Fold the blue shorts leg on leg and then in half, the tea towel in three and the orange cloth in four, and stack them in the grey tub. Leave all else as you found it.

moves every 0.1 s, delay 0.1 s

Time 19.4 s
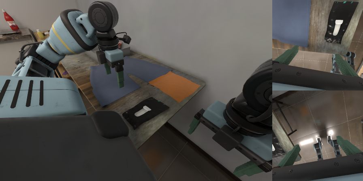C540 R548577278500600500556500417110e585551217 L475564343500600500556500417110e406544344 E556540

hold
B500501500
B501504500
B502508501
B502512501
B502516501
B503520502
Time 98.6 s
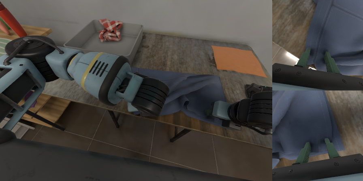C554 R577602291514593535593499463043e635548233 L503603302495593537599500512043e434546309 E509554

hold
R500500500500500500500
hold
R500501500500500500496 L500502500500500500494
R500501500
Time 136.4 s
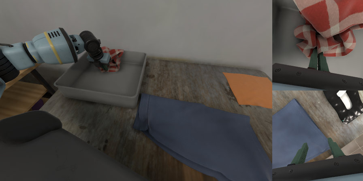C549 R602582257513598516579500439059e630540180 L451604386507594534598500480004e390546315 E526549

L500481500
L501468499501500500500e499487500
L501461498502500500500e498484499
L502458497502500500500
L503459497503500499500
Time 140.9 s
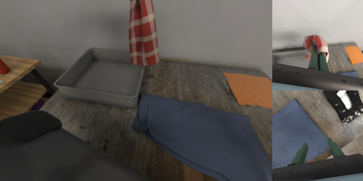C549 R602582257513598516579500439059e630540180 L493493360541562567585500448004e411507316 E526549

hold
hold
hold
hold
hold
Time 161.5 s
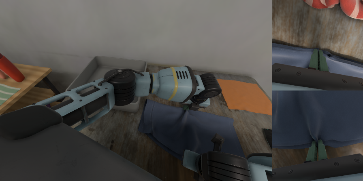C549 R551624265509597521592500462006e618566228 L564623325504598517597500477003e485563309 E526549

R501487503496498502500 L501490503500498500500e502492501
R501482503495498502490 L501484503e502488502
R500479504495498501500 L501481503500499500500
R501480504495498501500 L500481503500499500500
R501480504496498501500 L500481504
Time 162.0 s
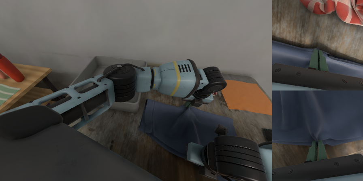C549 R551616267506599514594499465005e619560229 L565616326503598517598500479003e486559309 E526549

R501479503497499502500 L501480503500499500500
R500480503497500501500 L501480502
R501480503497500501500 L501480502
R500480503497500501500 L501480503
R501480502497500501500 L501480503
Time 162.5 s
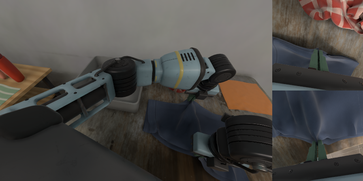C549 R551605269503600508594500467005e619554231 L565605327503599517598500480003e486554310 E526549

R501480502 L500479503
R501479503498500501500 L500479503
R500480502 L501480502
R500480502498500500500 L501480502e503487499
R500485502 L501484502e500486500
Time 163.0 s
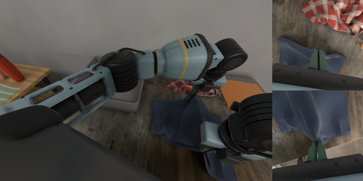C549 R552594270502600504594500467005e619548232 L565595328503599517598500480003e487548310 E526549

R500489502 L500489502e501491500
R500495500 L500495501
hold
hold
hold
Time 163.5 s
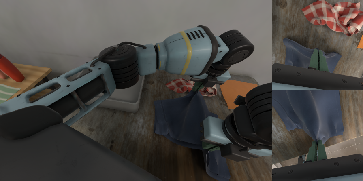C549 R552590270502600503594499467005e619545233 L565590329503599517598500480003e487544310 E526549

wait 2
R500493500 L499493500
R500485501501499500500 L499485501501500500500
R499477502501498500500e498483502 L498476502
R498472503501497500500 L498472502501500500500
R497469504502498499500 L497469505502499500500
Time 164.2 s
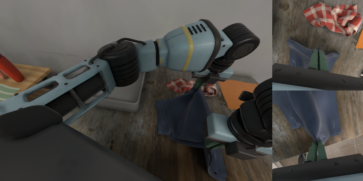C549 R552584271502600504595500468005e619541234 L565585329503598518598500480003e487541310 E526549

R496470505502498499500 L496470506503499499500
R494470507502498499500e494477506 L494470508503500499500
R493471509503498499500 L493471510503500500500
R492472511503498499500e492472504 L492473512504499500500
R491475514503498499500e490477507 L490475514504499499500
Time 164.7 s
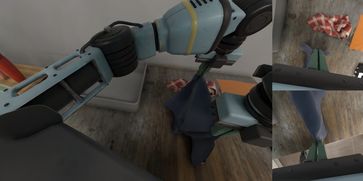C549 R549568274503600509596500472005e616531237 L563569333504597522598500481003e486533310 E526549

R489477517503498499500e487483511 L488477518505500499500
R487480520503499500500e485486513 L486479521505500499500
R486484522503499499500 L485483522505500499500
R485485523503499499500 L485485524505499499500
R485488524503499499500 L485488525505499499500
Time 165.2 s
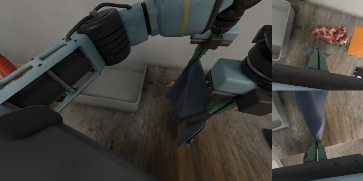C549 R543556284504599514597500475005e608520243 L556557343506595530598500481003e480527313 E526549

R486491526504499500500 L486490526505500499500
R487494527504499500500 L486494528505500499500e486494506
R487496528503499499500 L487497529505500499500
R487497529503498499500e482495513 L487497529505500499500
R488497530 L487497529506500499500
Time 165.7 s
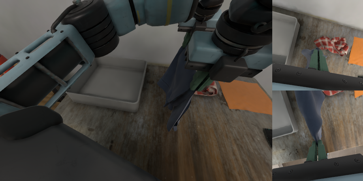C549 R535551298505598519597499476005e598517251 L548551357507592538598500482003e473523317 E526549

R489499529503499500500 L488499530505500499500
R490500530503499500500 L489500530504501499500
R491498530503498500500 L490498530505501499500
R492499528 L491499529505501499500
R493499523502499499500 L493499523
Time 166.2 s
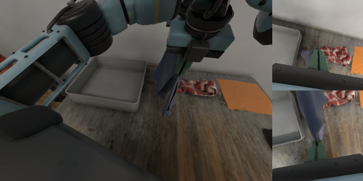C549 R530551314505597523598500479005e588517258 L542552373509588546598500481003e469524319 E526549

R495500516 L496499516503500500500
R498500508 L499499508
hold
hold
L500500500
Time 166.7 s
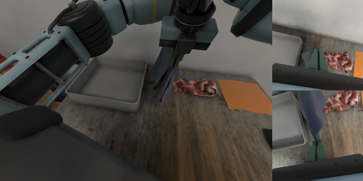C549 R528551322506597525598499479005e583517261 L540551381509587549598501480003e469525319 E526549

hold
hold
hold
R500499500
hold
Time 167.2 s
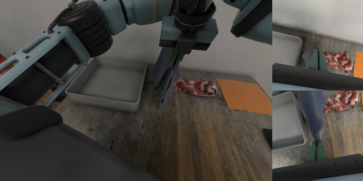C549 R528551321506597525598499479005e583517261 L540551381509586549598501480003e469525319 E526549

hold
hold
hold
hold
hold
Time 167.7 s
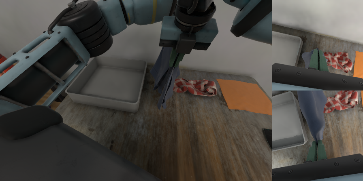C549 R528551322506597525598499479005e583517261 L540551381509586549598501480003e469525319 E526549

hold
hold
hold
hold
hold
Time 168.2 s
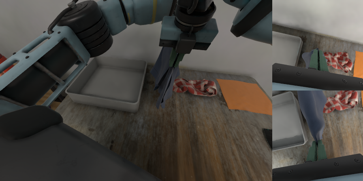C549 R528551322506597525598499479005e583517261 L540551381509586549598501480003e469525319 E526549

R500505500 L500504501
R500510501 L500510501499500500500
R500516502 L500516502
R499519502499500501500 L500519503499500500500
R499521502 L499521503499500500500
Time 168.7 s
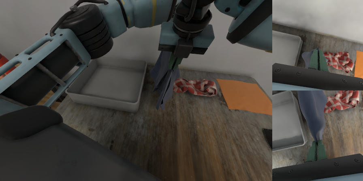C549 R528554322506597525598499479005e584519261 L540554381509587548598501480003e469527320 E526549

R500520503 L499520503499500500500
R500516502 L500515502499500500500
R500510501499499500500 L501511501
R500505500 L501505500
R499501500500500500500 L500501500
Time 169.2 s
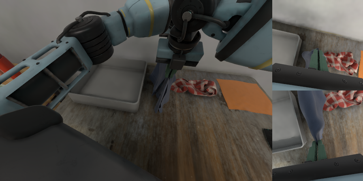C549 R528564323505597524598500480005e584524262 L540565382509588546598500480003e468532321 E526549

hold
R500499499
hold
B499502500
B499506500
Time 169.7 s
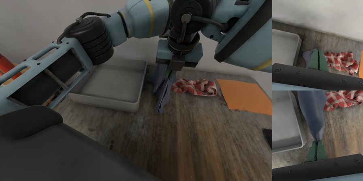C549 R528565323505597524598500480005e584524263 L540565382509588547598500480003e468532321 E526549

B499511500
B498516500
B497521500
B496525500
B496529500
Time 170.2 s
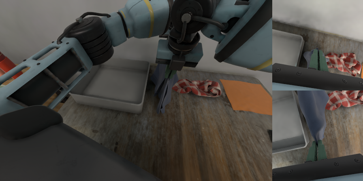C549 R528565323505597523598500480005e584524262 L540565382509588547598500480003e468532321 E526549

B496531500
B496534500
B495536500
B495537500
B495537500
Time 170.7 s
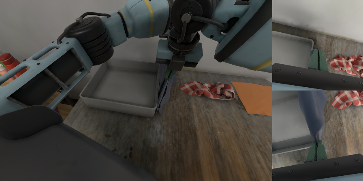C549 R528565323505597523598500480005e584524262 L540565382509588546598500480003e468532321 E526549

B495537500
B495536500
B495535500
B496533500
B496530500
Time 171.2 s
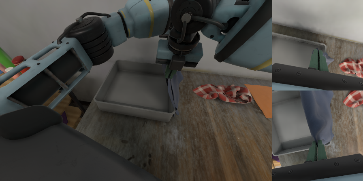C549 R528565323505597523598500480005e584524262 L540565382509588546598500480003e468532321 E526549

B497526500
B497522500
B497518500
B498514500
B499510500
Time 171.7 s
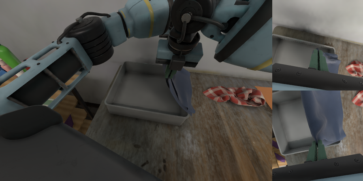C549 R528565323505597523598500480005e584524262 L540565382509588546598500480003e468532321 E526549

hold
hold
hold
hold
hold
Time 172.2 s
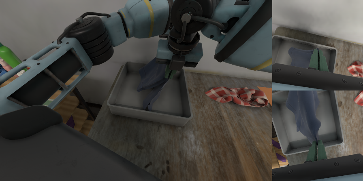C549 R528565323505597524598500480005e584524263 L540565382509588547598500480003e468532321 E526549

hold
hold
hold
hold
hold
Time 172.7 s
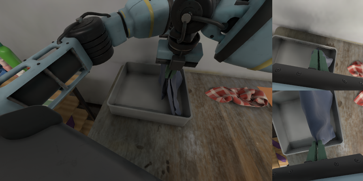C549 R528565323505597523598500480005e584524263 L540565382509588547598500480003e468532321 E526549

hold
hold
hold
R500500500
hold
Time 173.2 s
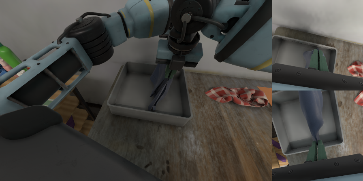C549 R528565323505597524598500480005e584524263 L540565382509588547598500480003e468532321 E526549

hold
hold
hold
hold
hold
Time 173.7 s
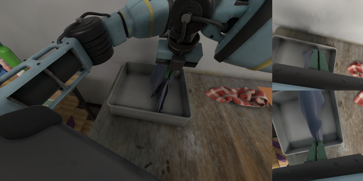C549 R528565323505597523598500480005e584525263 L540565382509588547598500480003e468532321 E526549

hold
hold
hold
hold
hold
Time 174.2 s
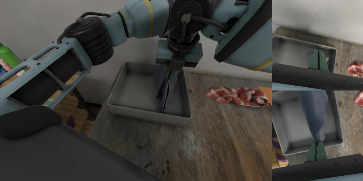C549 R528565323505597523598500480005e584525263 L540565382509588547598500480003e468532321 E526549

hold
hold
hold
hold
hold
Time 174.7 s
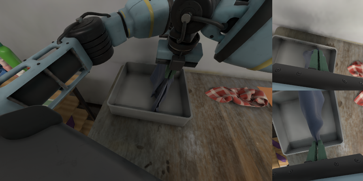C549 R528565323505597523598500480005e584525263 L540565382509588547598500480003e468532321 E526549

hold
hold
hold
hold
hold
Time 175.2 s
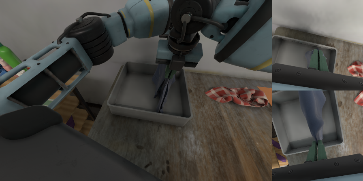C549 R528565323505597523598500480005e584525263 L540565382509588547598500480003e468532321 E526549

hold
hold
hold
hold
hold
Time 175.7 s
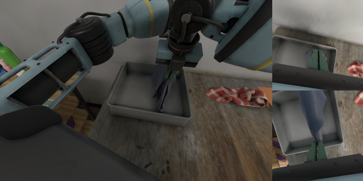C549 R528565323505597523598500480005e584525263 L540565382509588547598500480003e468532321 E526549

hold
hold
hold
hold
hold
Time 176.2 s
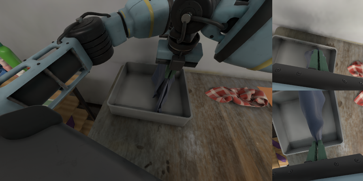C549 R528565323505597523598500480005e584525263 L540565382509588547598500480003e468532321 E526549

hold
hold
hold
hold
hold
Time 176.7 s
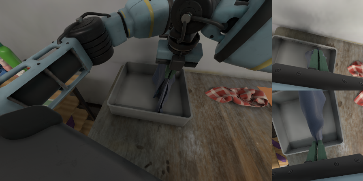C549 R528565323505597523598500480005e584525263 L540565382509588547598500480003e468532321 E526549

hold
hold
hold
hold
hold
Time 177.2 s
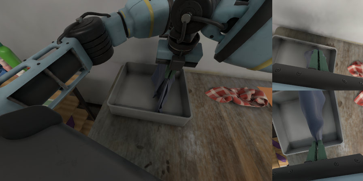C549 R528565323505597523598500480005e584525263 L540565382509588547598500480003e468532321 E526549

hold
hold
hold
hold
R494498501500500502500 L494498501
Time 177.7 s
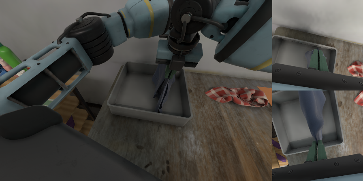C549 R528565323505597523598500480005e584525263 L540565382509588547598500480003e468532321 E526549

R487496502500500505500 L488496503499500500500
R480495503500500507500 L481495505498500500500
R475494505500500508500 L476494506497500500500
R474495505500499509500 L474495506497500501500
R473496505500499510500 L474496506497500501500
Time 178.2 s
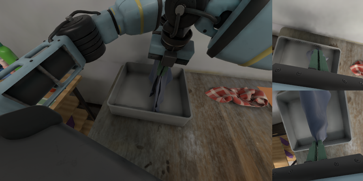C549 R519563325495597523597510480005e581525264 L531563384509590543598500480003e462532323 E526549

R474497505500500510500 L475497506
R474497505500500510500 L474497506498500500500
R474498505500499510500 L474499506498500500500
R474500505500499509500 L474500507498500501500
R473501505500499509500 L474501507e479499503
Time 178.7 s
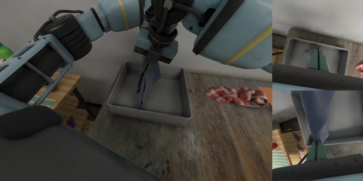C549 R505562328477595523594527480005e575529267 L517562388508591540598500480003e451532327 E526549

R473500505500499509500 L474501506499500500500e477499503
R473502504500499509500 L473501505499500500500
R475503504500499509500 L474502504499499500500
R480502503501499508500 L480502503499499500500
R487502502500500505500 L486503503499500500500
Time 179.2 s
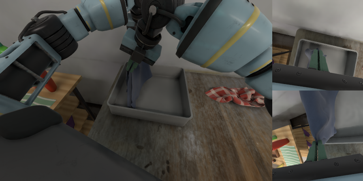C549 R491563331462590522589542482005e569533270 L503563391507592538598500481003e439533328 E526549

R493501501500500503500 L493501501
hold
hold
hold
hold
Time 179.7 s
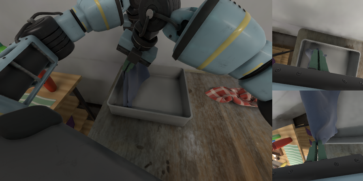C549 R488563332459588523587545482005e567535271 L500563391508593537598500480003e435534328 E526549

hold
L501499501
hold
hold
hold
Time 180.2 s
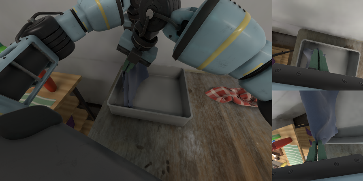C549 R488563332459588523587545482005e567535271 L501563391507593537598500480003e436534328 E526549

R502504499 L502504500
R506509498 L506509499
R512512497500500500500 L512512497
R517511497500500499500 L517511497
R520509496500500498500 L520510496
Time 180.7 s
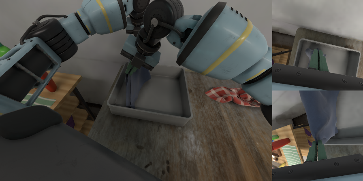C549 R491566331459588523587545482005e570537270 L503566391508593537598500480003e438535328 E526549

R521507495501500497500 L521508496
R521508495501500497500 L521508496
R521509495500501497500 L520509496
R520510496500501497500 L520511496501500500500e515501498
R519510496500500497500 L520511496
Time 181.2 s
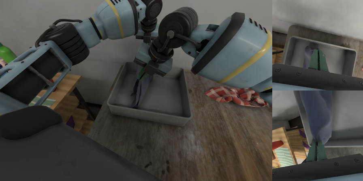C549 R503572329465590524590540481005e579540267 L515572388507593537598500480003e446538328 E526549

R519511496500500496500 L520511496502500500500
R519512496499500496500 L518512496502500499500
R514510497499500497500 L515511497502500499500
R509507498 L509507499
R504504499500500499500 L505503499501500500500
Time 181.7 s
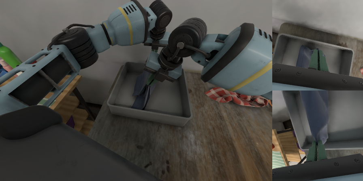C549 R512578327470593523592534481005e585541264 L525578386508592539598500480003e454540327 E526549

R502501499 L501501500
hold
R500499500
hold
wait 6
R504503499500500499500 L504503499
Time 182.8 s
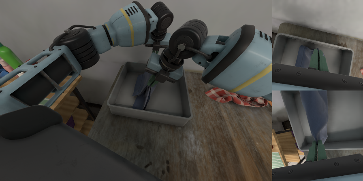C549 R513578327471593524592534481005e586542264 L525579386508591540598500480003e455540326 E526549

R509507497500500498500 L510507498501500499500
R514511496501500497500 L515512497502500498500
R517513496501500496500 L518514497502500498500
R519514496500500496500 L518515497502500498500
R519515497500500496500 L518514496502500498500
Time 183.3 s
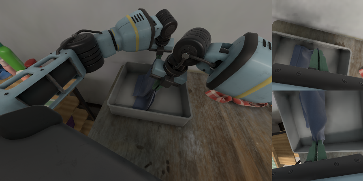C549 R519584325476594525594529481005e590543262 L532584385510590542598498480003e458543325 E526549

R518515497500500496500 L518515496502500498500
R517515496500500496500 L518515497502500498500
R517516496500500496500 L518516497502500498500
R517517496500500496500 L518517497502500498500
R517517496499500496500 L517517497502500498500
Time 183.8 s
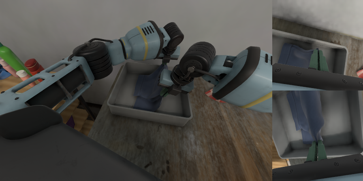C549 R528591324482595525595523481005e595546259 L541592383513589544598496480003e465548323 E526549

R516517496499500497500 L517516496502500498500
R516516496499500497500 L517516497502500498500e514505493
R517516496500500496500 L517517497502500498500
R516517497500500496500 L516517497
R516518496499500497500 L515518497501500498500
